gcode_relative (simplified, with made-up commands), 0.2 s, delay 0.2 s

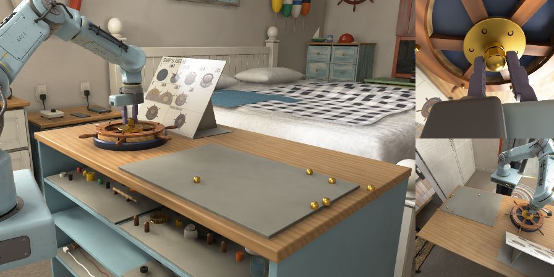R 532 417 74, 0 0 -100, -97 -23 1, 27. Base. Camera 95 -767 332, 51 82 -25, 85 -53 1

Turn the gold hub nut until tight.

G91 G1 X-1.8 Y-4.9 Z-0.1 A0.0 B-0.1 C-20.1 S0.0
